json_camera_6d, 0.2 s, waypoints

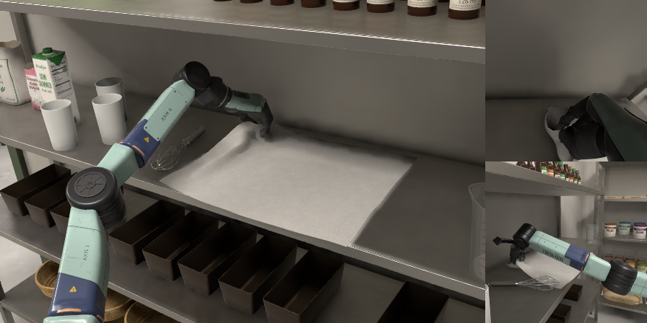R 44 -85 1466, 32 76 56, 93 -38 -1, 0, tips 17 49 121, 25 58 126, 2 51 124, -13 47 122, -28 50 109. Camera 640, -8 -88 -46
{"arm": {"position": [0.044, -0.085, 1.466], "rotation": [-0.206, -0.523, 0.827, 0.926, -0.377, -0.008], "gripper": 0.000, "thumb": [0.017, 0.049, 0.121], "index": [0.025, 0.058, 0.126], "middle": [0.002, 0.051, 0.124], "ring": [-0.013, 0.047, 0.122], "little": [-0.028, 0.050, 0.109]}}

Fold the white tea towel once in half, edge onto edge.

{"arm": {"position": [0.041, -0.088, 1.476], "rotation": [-0.202, -0.522, 0.829, 0.926, -0.377, -0.012], "gripper": 0.000, "thumb": [0.021, 0.076, 0.104], "index": [0.019, 0.033, 0.115], "middle": [0.004, 0.042, 0.119], "ring": [-0.013, 0.047, 0.122], "little": [-0.028, 0.050, 0.109]}}
